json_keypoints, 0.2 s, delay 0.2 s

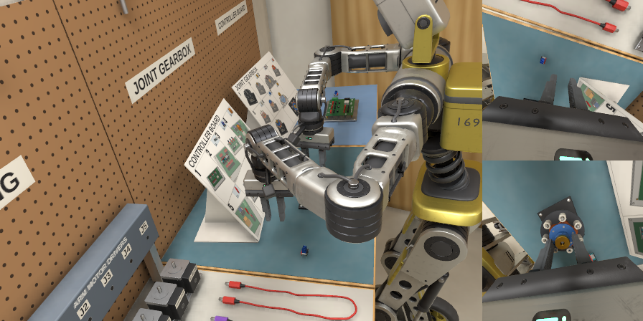R 303 106 116, 0 0 -100, 100 1 0, 36. L 310 360 132, 0 0 -100, 96 26 0, 24. Base. Camera -72 987 728, 50 -70 -50, -86 -49 -18
{"right": {"points": [302.8, 105.5, 236.2, 274.9, 105.6, 116.2, 330.7, 106.0, 116.2]}, "left": {"points": [310.1, 359.9, 252.0, 331.2, 365.4, 132.0, 289.2, 353.9, 132.0]}, "base": [0.0, 0.0, 0.000]}

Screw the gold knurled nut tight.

{"right": {"points": [302.7, 105.5, 235.7, 292.7, 105.7, 115.7, 312.7, 105.9, 115.7]}, "base": [0.0, 0.1, 0.000]}
